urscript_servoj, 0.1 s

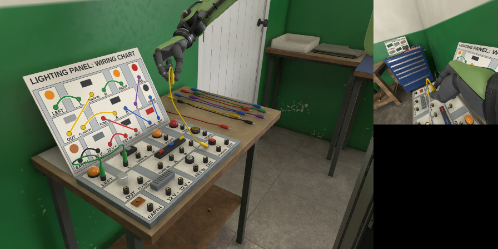R joints -38 93 92 36 126, 435 -367 1072, 0 75 -67, 100 4 4, 0, tips 15 37 124, 16 59 125, 7 45 63, -11 43 56. Torso joints 818. Camera 588 395 1332, -22 -86 -47, -97 25 1
servoj([-0.6551, 1.6279, 1.6127, 0.6282, 2.2050])
rq_move(254)
set_thumb([0.015, 0.037, 0.124])
set_index([0.016, 0.059, 0.125])
set_middle([0.007, 0.045, 0.063])
set_ring([-0.011, 0.043, 0.056])
set_torso([0.818])

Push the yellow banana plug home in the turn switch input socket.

servoj([-0.6165, 1.5318, 1.6654, 0.4768, 2.2148])
rq_move(255)
set_thumb([0.017, 0.052, 0.119])
set_index([0.019, 0.042, 0.119])
set_ring([-0.010, 0.044, 0.056])
